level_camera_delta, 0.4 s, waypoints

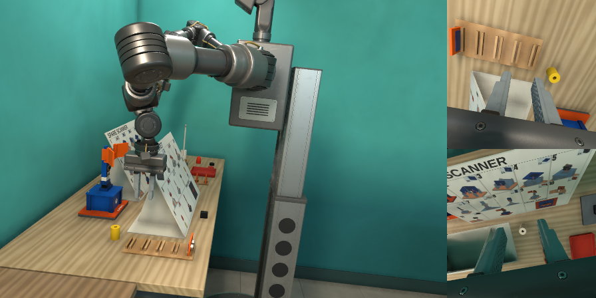R -292 184 1523, -21 98 0, 3 0 100, 42. L -193 372 924, 0 100 0, -100 0 4, 28. Base. Camera 546, 2 23 97, 99 -10 0

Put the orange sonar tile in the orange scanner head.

R500501500 L640588497500500500497 B500500500
